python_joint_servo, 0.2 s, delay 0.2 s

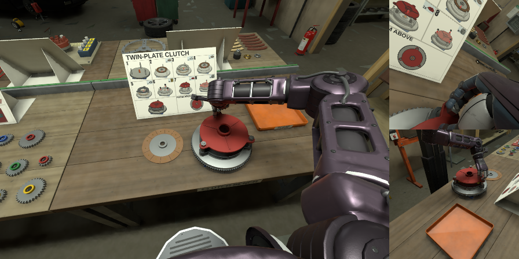R joints 89 45 -107 99 48 -75 100, 555 -211 975, 0 0 -100, 83 -55 -1, 25, tips 13 19 104, 20 50 101, 3 63 105, -8 33 55, -18 33 49. Torso joints 736. Base. Head -13 52. Camera 117 -13 1451, 60 -14 -78, -23 -97 0
arm.servo_j([1.547, 0.780, -1.874, 1.735, 0.838, -1.310, 1.746])
arm.gripper.move(0.025)
arm.move_thumb(0.013, 0.019, 0.104)
arm.move_index(0.020, 0.050, 0.101)
arm.move_middle(0.003, 0.063, 0.105)
arm.move_ring(-0.008, 0.033, 0.055)
arm.move_little(-0.018, 0.033, 0.049)
torso.move(0.736)
base.move(0.000, 0.000, 0.000)
head.move(-0.231, 0.907)

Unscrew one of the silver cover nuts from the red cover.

arm.servo_j([1.550, 0.784, -1.873, 1.720, 0.830, -1.306, 1.740])
arm.gripper.move(0.028)
arm.move_index(0.019, 0.052, 0.103)
arm.move_middle(0.004, 0.069, 0.105)
base.move(0.001, 0.000, -0.001)
